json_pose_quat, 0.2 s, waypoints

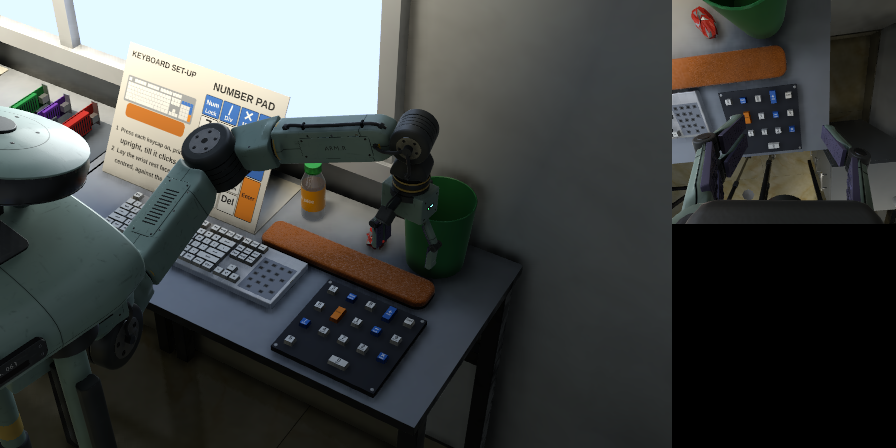R 722 -231 1008, 0 0 -100, 6 -100 0, 93. Base. Camera -333 -977 2169, 57 50 -65, 66 -75 1
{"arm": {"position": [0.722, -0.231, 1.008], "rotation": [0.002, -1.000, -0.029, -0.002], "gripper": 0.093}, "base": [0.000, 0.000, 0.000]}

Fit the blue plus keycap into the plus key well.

{"arm": {"position": [0.723, -0.208, 0.957], "rotation": [0.002, -0.998, -0.068, 0.000], "gripper": 0.057}}
